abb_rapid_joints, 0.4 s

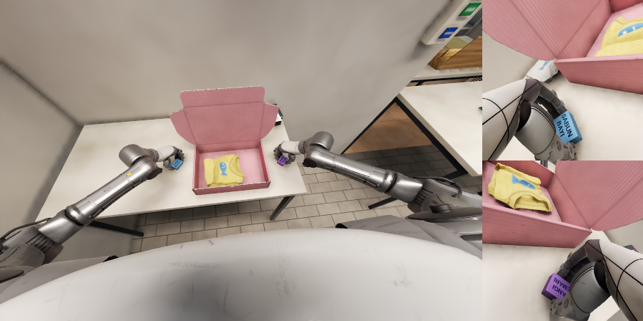R joints 14 56 -46 112 46 -42 2, 516 -274 19, 0 -1 -100, 69 73 0, 32, tips 15 26 134, 24 74 135, 7 74 135, -12 73 132. L joints 16 49 -43 106 37 -46 14, 564 261 19, 0 0 -100, -82 58 0, 46, tips 14 -20 134, 25 -82 135, 7 -82 135, -11 -78 131. Torso joints 840. Base. Camera 122 -9 723, 51 -7 -86, -13 -99 0
T_ROB_R: MoveAbsJ [13.5,56.1,-45.8,111.8,46.2,-41.8,2.0], vmax, fine, tool0;
T_ROB_R: g_MoveTo 31.8;
T_ROB_R: Set_thumb [14.6,26.1,133.9];
T_ROB_R: Set_index [24.4,73.9,135.3];
T_ROB_R: Set_middle [6.5,74.3,134.8];
T_ROB_R: Set_ring [-11.7,73.3,131.6];
T_ROB_L: MoveAbsJ [15.7,48.7,-43.2,106.3,37.4,-46.2,13.7], vmax, fine, tool0;
T_ROB_L: g_MoveTo 45.8;
T_ROB_L: Set_thumb [13.6,-20.0,133.8];
T_ROB_L: Set_index [24.8,-81.6,135.2];
T_ROB_L: Set_middle [6.6,-82.4,135.4];
T_ROB_L: Set_ring [-11.3,-77.5,131.5];
Set_torso [839.7];
Set_base [0.0,0.0,0.0];

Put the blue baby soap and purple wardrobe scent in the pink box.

T_ROB_R: MoveAbsJ [13.5,56.2,-45.6,112.4,46.1,-42.1,2.6], vmax, fine, tool0;
T_ROB_R: g_MoveTo 17.1;
T_ROB_R: Set_thumb [16.1,39.8,130.7];
T_ROB_R: Set_index [23.9,66.6,133.4];
T_ROB_R: Set_middle [6.5,70.3,133.9];
T_ROB_R: Set_ring [-11.5,70.4,130.9];
T_ROB_L: MoveAbsJ [15.7,48.8,-43.1,106.6,37.5,-46.4,13.8], vmax, fine, tool0;
T_ROB_L: g_MoveTo 30.5;
T_ROB_L: Set_thumb [14.6,-32.4,131.8];
T_ROB_L: Set_index [23.7,-72.7,134.2];
T_ROB_L: Set_middle [6.5,-76.5,134.5];
T_ROB_L: Set_ring [-11.3,-75.5,131.4];
Set_base [-0.1,-0.2,0.0];
